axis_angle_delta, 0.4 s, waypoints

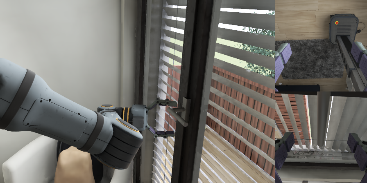R 303 -720 295, -36 -93 0, 2 -1 100, 97. L 402 336 513, 0 0 -100, 0 -100 0, 106. Camera -402 -352 662, 90 -30 -33, -31 -95 3

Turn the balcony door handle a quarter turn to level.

right position: 3.5 8.5 -0.1; rotation: -0.61 -0.72 -0.32 0.6; gripper: 10.6
left position: 0.1 0.1 -0.1; rotation: -0.96 0.23 0.18 0.1
